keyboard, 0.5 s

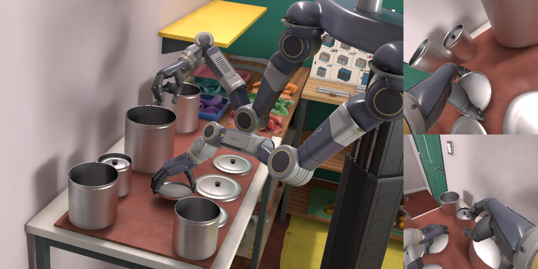R -51 619 1584, 1 83 -56, -96 -15 -25, 26, tips 15 26 124, 24 67 125, 6 67 125, -10 40 66, -21 39 59. L -7 862 1437, 0 100 0, 100 0 -4, 96, tips 16 18 121, 21 -107 124, 4 -106 125, -13 -103 121, -28 -101 104. Base. Camera 910, 4 42 91, 100 -9 0

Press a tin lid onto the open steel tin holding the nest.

R> x1 L> r19 s1 x2 thumb -1 1 -1 middle 0 1 0
